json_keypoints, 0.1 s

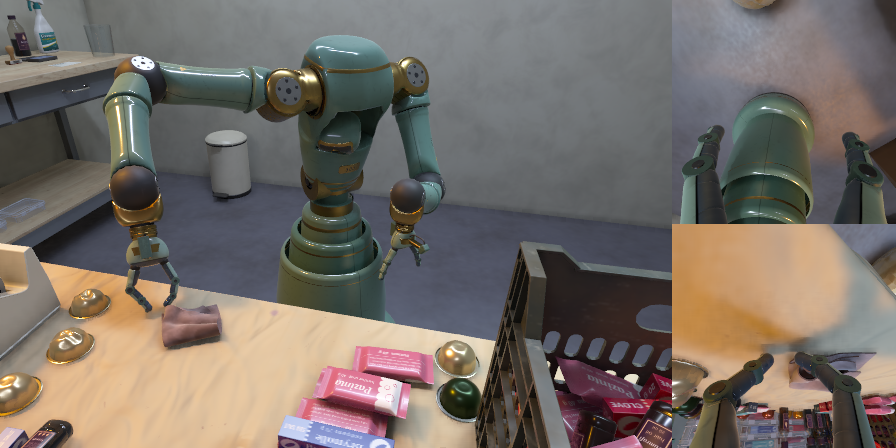R 368 -514 755, 50 -7 -86, 14 99 0, 15, tips 0 -13 96, 0 13 97. L 355 -39 643, 0 0 -100, 0 -100 0, 83, tips 0 50 96, 0 -49 97. Camera 932 -548 1165, -75 45 -48, 51 86 1
{"right": {"points": [308.5, -505.6, 858.6, 365.8, -531.3, 754.9, 370.7, -497.0, 754.8], "thumb": [0.0, -12.9, 96.4], "index": [0.0, 12.6, 96.6]}, "left": {"points": [355.6, -38.9, 763.1, 355.4, -90.3, 643.0, 355.3, 12.9, 643.2], "thumb": [0.0, 49.6, 96.4], "index": [0.0, -49.3, 96.7]}}

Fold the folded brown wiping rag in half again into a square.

{"right": {"points": [315.4, -507.5, 857.4, 372.6, -533.5, 753.7, 377.5, -498.6, 753.6], "thumb": [0.0, -13.3, 96.1], "index": [0.0, 13.2, 96.6]}, "left": {"points": [355.5, -38.8, 763.0, 355.4, -90.3, 643.0, 355.3, 12.9, 643.1]}}
